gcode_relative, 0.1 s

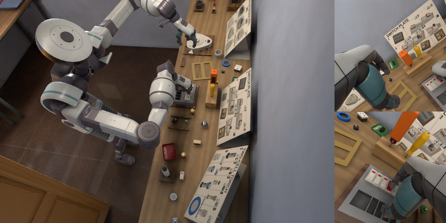R 621 179 84, -12 1 -99, 99 -1 -12, 31, tips 21 21 153, 22 91 155, 8 54 93. L 634 349 347, 0 0 -100, -99 14 0, 41, tips 21 -16 153, 21 -100 154, 9 -54 93. Base. Camera 845 -699 1335, -21 48 -85, 97 20 -13

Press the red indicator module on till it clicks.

T1 G91 G1 X0.9 Y0.0 Z8.2 A0.0 B0.0 C0.0 S35.0
T1 M100 (index) 0.0 1.0 0.2
T2 G91 G1 X12.0 Y3.6 Z-8.0 A0.0 B0.0 C0.0 S41.4
